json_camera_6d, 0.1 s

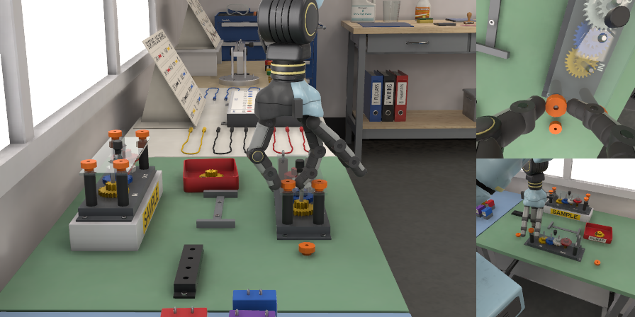R 88 33 1201, 1 96 27, 98 -7 19, 24, tips 0 -24 176, 30 124 157, 0 23 178, -30 124 157. Base. Camera 462, -1 -96 -27
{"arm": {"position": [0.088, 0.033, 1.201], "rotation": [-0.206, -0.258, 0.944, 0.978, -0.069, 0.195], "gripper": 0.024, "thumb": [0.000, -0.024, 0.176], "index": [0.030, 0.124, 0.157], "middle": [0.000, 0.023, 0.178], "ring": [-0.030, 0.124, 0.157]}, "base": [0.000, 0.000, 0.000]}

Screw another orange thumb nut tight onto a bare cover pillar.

{"arm": {"position": [0.089, 0.033, 1.200], "rotation": [-0.176, -0.260, 0.949, 0.984, -0.061, 0.166], "gripper": 0.006, "thumb": [0.000, -0.001, 0.166], "index": [0.030, 0.118, 0.162], "middle": [0.000, -0.015, 0.160], "ring": [-0.030, 0.117, 0.163]}, "base": [0.000, 0.000, 0.000]}
